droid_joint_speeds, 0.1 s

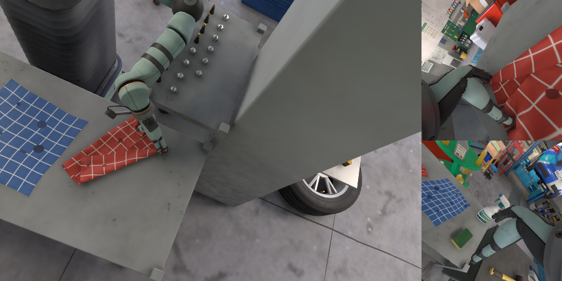R joints 141 44 -91 110 -110 93 -114, 404 23 1200, 0 0 -100, 100 0 0, 81, tips 13 -10 103, 18 89 104, 3 90 105. L joints 23 85 -30 94 70 -88 114, 447 591 892, -3 5 -100, -42 -91 -3, 81, tips 14 15 102, 18 -87 105, 3 -85 105. Torso joints 250. Camera 775 655 1765, -43 11 -90, -33 90 27

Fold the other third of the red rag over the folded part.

[0.00, 0.00, 0.00, 0.00, 0.00, 0.00, 0.00, 0.00, 0.000, 0.000, 0.000, 0.000, 0.000, 0.000, 0.000, 0.000, 0.000, 0.02, -0.01, 0.01, -0.09, 0.03, 0.07, -0.14, 0.00, 0.002, 0.009, -0.015, 0.000, 0.000, 0.000, 0.000, -0.011, 0.001, 0.000]
